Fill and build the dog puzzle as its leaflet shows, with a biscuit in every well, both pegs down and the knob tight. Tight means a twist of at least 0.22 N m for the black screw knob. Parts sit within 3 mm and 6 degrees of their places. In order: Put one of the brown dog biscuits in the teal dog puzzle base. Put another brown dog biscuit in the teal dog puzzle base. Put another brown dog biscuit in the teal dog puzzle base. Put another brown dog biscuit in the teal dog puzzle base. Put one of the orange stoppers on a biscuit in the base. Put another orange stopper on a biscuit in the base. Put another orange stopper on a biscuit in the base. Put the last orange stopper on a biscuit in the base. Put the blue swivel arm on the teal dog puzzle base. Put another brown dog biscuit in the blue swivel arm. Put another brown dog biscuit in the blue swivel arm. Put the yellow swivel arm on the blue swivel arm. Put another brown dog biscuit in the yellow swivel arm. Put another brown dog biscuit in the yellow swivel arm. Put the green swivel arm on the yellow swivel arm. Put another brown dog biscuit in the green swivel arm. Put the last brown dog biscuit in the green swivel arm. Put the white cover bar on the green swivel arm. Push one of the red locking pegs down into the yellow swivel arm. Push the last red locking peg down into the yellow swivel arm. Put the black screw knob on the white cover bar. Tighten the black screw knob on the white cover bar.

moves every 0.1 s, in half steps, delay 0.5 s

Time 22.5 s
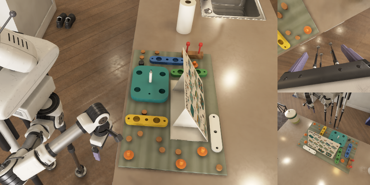C550 R469756391500600500469500405110e396728347

hold
B500501500
B500504500
B500508500
B500512500
B500516500
B500520500
B500523500
B499526500
B499530500
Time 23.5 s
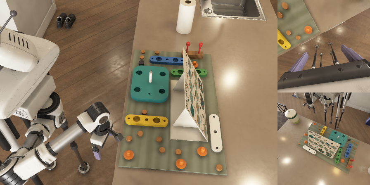C550 R470756392500600500469500405110e397728349

B500533500
B500535500
B500537500
B500539499
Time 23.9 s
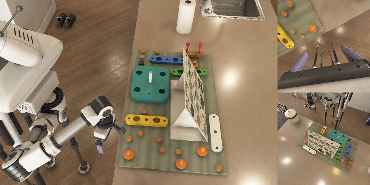C550 R472756400500600500469500405110e399728357

B500541499
B499542500
B499543500
B499544500
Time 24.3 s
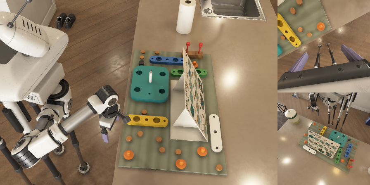C550 R477756414500600500469500405110e404728370

B500544500
B500544500
B500543500
B500542500
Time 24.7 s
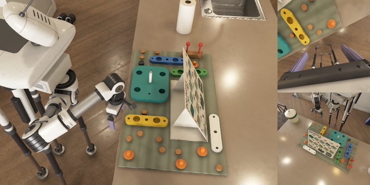C550 R482756430500600500468500405110e409728387

B499541500
B499540499
B500538499
B500535500
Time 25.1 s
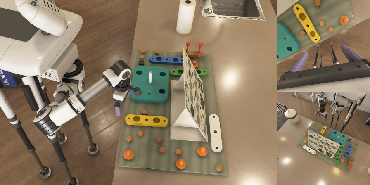C550 R487756446500600500468500405110e415728405

B500532500
B500530500
B500527500
B499524500
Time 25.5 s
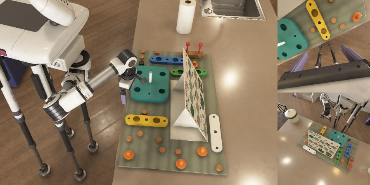C550 R493756466500600500468500405110e420728423

B499520500
B500516500
B500512500
B500509500
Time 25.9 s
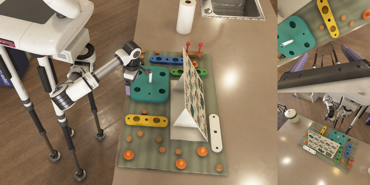C550 R498756480500600500468500405110e425728436

B500505500
hold
hold
R505494498500508500500
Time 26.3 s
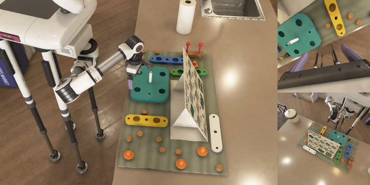C550 R501756488500600500468500405110e428728445

R511486501500518500500
R515478501500526500500
R519474499500532500500
R519472499500536500500
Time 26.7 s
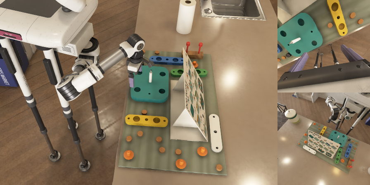C550 R502756491500600500468500405110e429728447

R519474499500536500500e512474511
R521474500500534500500e518480509
R522474498500534500500e522488505
R522474498500536500500e528494503
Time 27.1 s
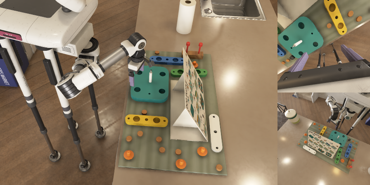C550 R504753491500600500457500410110e429724449

R521472500500536500500e529496502
R521472500500534500500e523486508
R522472501500534500500e515476515
R521474500498534499500e518482512
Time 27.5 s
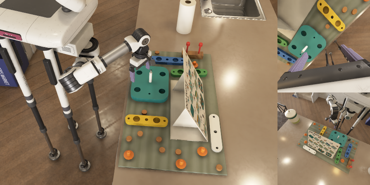C550 R508747490499600500435500424110e432718452

R521474500498534499500e524492506
R519474499500536500500e520488509
R518472500500536500500e520488509
R520470501500534500500e526492507
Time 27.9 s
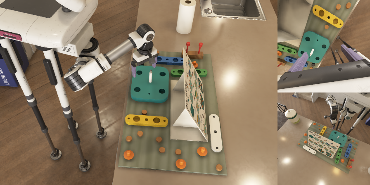C550 R513741490499600501417500445110e438716453

R521472500500534500500e521486511
R520476497500532500500
R517478498500528500500
R513482500498522499500
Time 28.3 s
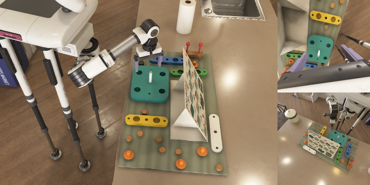C550 R517735490499600500405499469110e442712455

R509488500499516497500
R504494500
R501498498500502500500
R500500500
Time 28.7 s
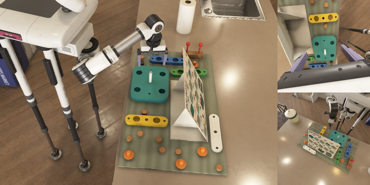C550 R522729490499600501400499494110e447709458

hold
hold
hold
R510500498500508500500
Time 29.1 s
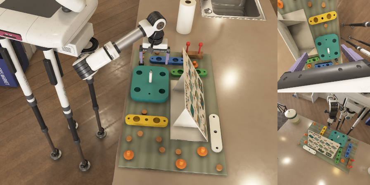C550 R524726490500600500400500507110e447706460

R520500497500518500500e519500503
R533500497500524500500e532504503
R543500496500530500500e539504507
R546500495500534500500e541502508
R544500494500534500500e540502510
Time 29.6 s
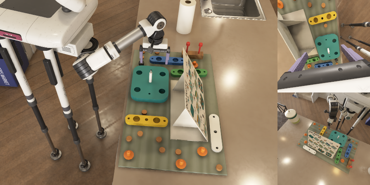C550 R524726490500600500400500507110e448706460

R544500494500534500500e537504511
R543500496498534499500e537504511
R541502495498534499500e536502513
R541502495500534500500e535502514
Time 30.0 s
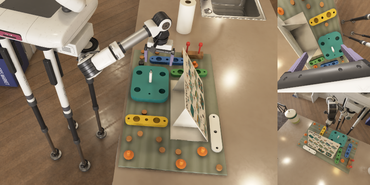C550 R530726489500600500403500524110e454706462

R544500494501532498500e537502515
R544498494501532498500e536502517
R541500495498534499500e537502520
R543500496498534499500e537502520
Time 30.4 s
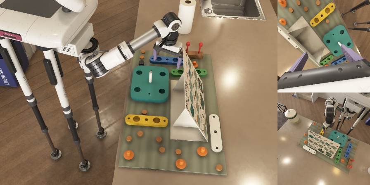C550 R540726488500600500413500549110e463707464

R543502496500534500500e539502521
R543502496500534500500e538504522
R544500494498534499500e538504527
R544498494498532499500
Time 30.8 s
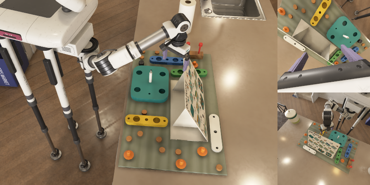C550 R550726487500600501428499569110e471707468

R542498493501532498500
R542500493501534498500
R541502495498532499500
R539502496498526499500
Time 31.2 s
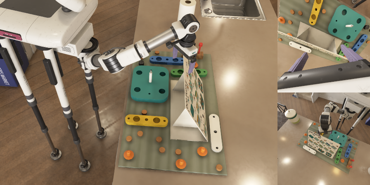C550 R559726486500600501449499586110e480708473

R530502495499520497500
R520502497499516497500
R510500498
R504500500500502500500
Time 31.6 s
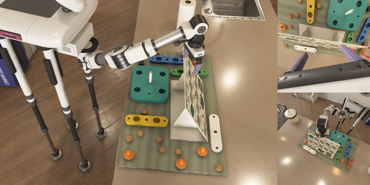C550 R569726484500600501472499596110e488709480

hold
hold
hold
hold
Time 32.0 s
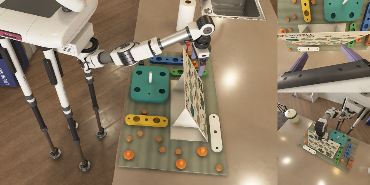C550 R575726483501600500489500599110e495710486

B501499500
B502495500
B505490500
B507484500
B510478500
B512473500
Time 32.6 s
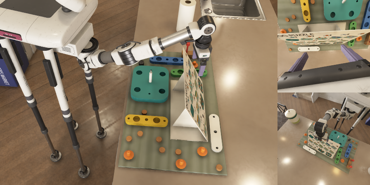C550 R576726483501600500489500599110e495710487

B514470500
B516466500
B517463500
B518461500
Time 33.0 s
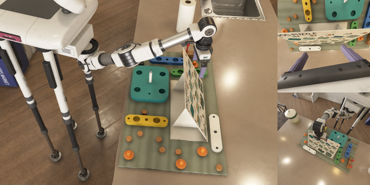C550 R576726479501600500489500599110e496710482

B519459500
B519458500
B519459500
B519460500
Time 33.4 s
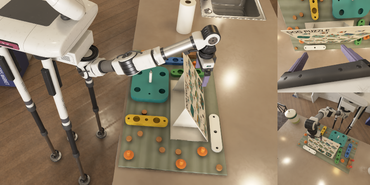C550 R578726465501600500489500599110e497710468

B518461501
B517462501
B516465500
B514469500
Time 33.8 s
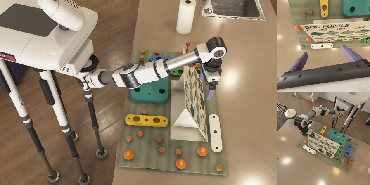C550 R580726445501600500489500599110e499710448

B512474500
B510478500
B508483500
B506488500
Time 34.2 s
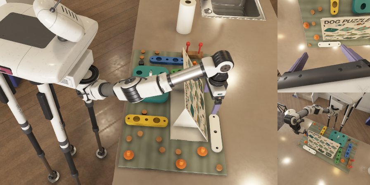C550 R582726427501600500489500599110e501710430

B503494500
hold
hold
hold
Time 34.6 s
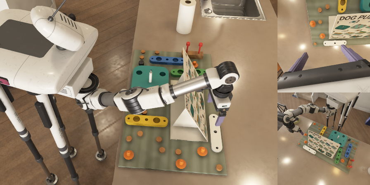C550 R583726413501600500489500599110e503710416

hold
hold
hold
hold
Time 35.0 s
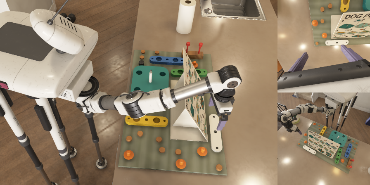C550 R584726410501600500489500599110e503710413

R508516489500496500496
R517536477500490500488
R524554467500484500500
R528562460500482500480
R531566458500480500500
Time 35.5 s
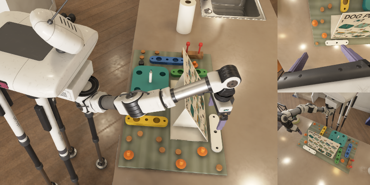C550 R584726410501600500489500599110e503710413

R533566459500480500493
R530570461500480500500
R526574464498478499491
R525576470498478499500
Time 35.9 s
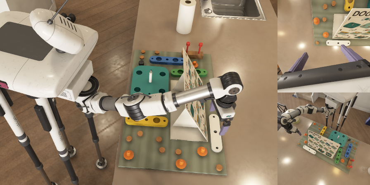C550 R586731407501600500484500599110e505713411

R522578480500480500493
R517584489500480500500
R513586493498480499492
R513586498498480499500
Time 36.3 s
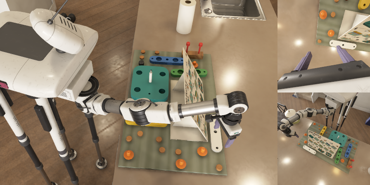C550 R593746398501600501470499595083e510722411

R513584500500480500494
R513578498500482500500
R511568497500484500497
R508552498500488500500
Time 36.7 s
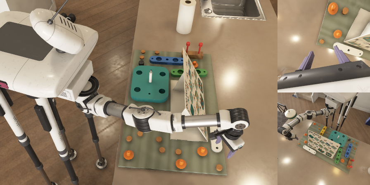C550 R598766392500600501453500588067e512731408

R505536498500490500500
R504518497
hold
hold
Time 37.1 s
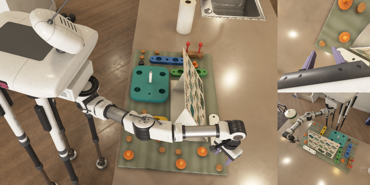C550 R601784392500600500440500580053e512739404

hold
R502520496500500500503
R501542494
R500552496
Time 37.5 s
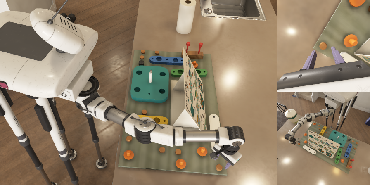C550 R602792391500600500434500575050e513743404

R501546498501500498495
R500528500
R500510500
R500502500500500500505
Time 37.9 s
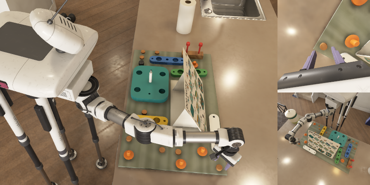C550 R603794391500600500434500575050e513744404

R500500500
hold
hold
hold
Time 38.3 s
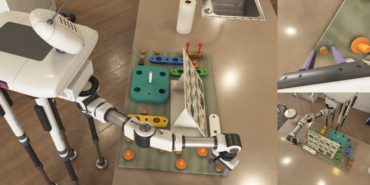C550 R603803390501600500434500575053e513749402

R500500500500500500497
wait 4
R500500500500500500497
hold
R500500500500500500497
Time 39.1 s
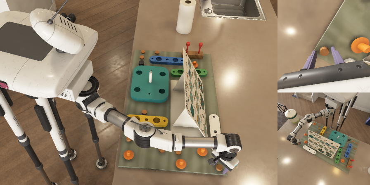C550 R603803390501600500434500575048e513749402

hold
R500500500500500500497
hold
R500500500500500500497
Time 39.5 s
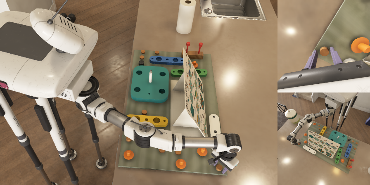C550 R603803390501600500434500575042e513749402

hold
R500500500500500500497
hold
R500500500500500500497
